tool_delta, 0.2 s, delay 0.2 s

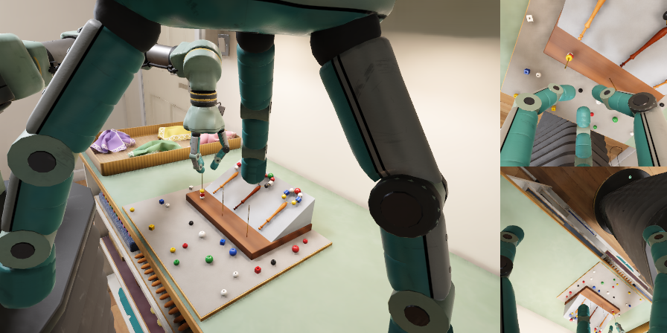R -3 88 116, 0 100 0, -79 0 62, 142, tips 0 -82 147, 71 41 147, -71 41 147. L -92 298 665, 2 100 0, 98 -2 18, 23, tips 0 20 147, 17 -10 147, -17 -10 147. Base. Camera 448, 3 41 91, 100 -7 0

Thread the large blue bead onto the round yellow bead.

R500500500500500500500 L450509503496499461501i500500500m500500500 B500500500
